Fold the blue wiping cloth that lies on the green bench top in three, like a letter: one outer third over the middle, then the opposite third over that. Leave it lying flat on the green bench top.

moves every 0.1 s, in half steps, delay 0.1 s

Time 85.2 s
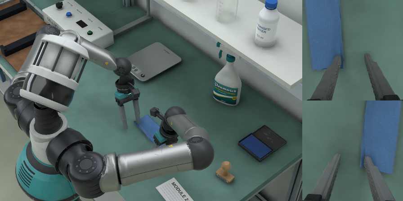C545 R496847536477596518581509558046e524762464 L473847569512594469419491442046e404762593

R491428496505500493508 L493430495503500494506
R489420497504500495500 L492422493503500494500
R488420495504500495507e493452479 L490420490502500495508
R486420496503500498500e492454482 L490420487500500496500
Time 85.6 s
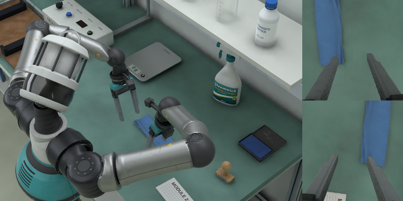C545 R495834535481596521581503558057e523754459 L472834568517594472419497442056e397756593

R486426496503500501500e492462482 L491428489
R492456498 L494456494
R497486499500500500500 L499484498500502500500
hold
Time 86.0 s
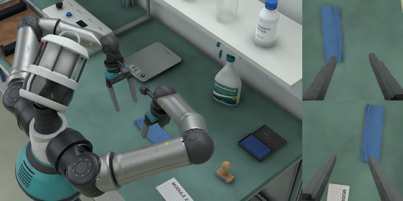C545 R492817533483595524581500558064e522746456 L470818565520594472419500442064e392752592

R500500500 L502500499500500500500
hold
L500502500
hold
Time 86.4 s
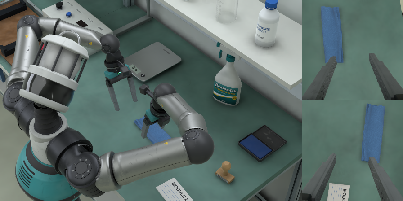C545 R492817533483596524581500558064e522746456 L470817565520594472419500442064e392751592

hold
hold
hold
hold
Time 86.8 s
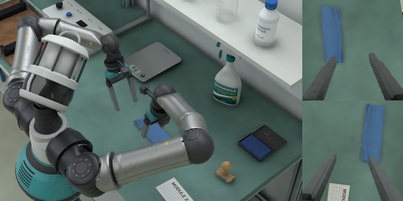C545 R492817533483596524581500558064e522746456 L470817565520594472419500442064e392752592

hold
hold
hold
hold
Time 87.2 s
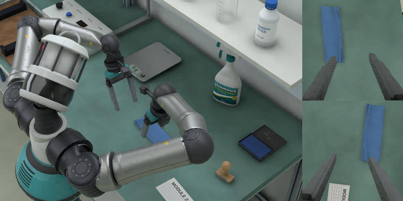C545 R492817534483596524581500558064e522746456 L470817565520594472419500442064e392752592

done
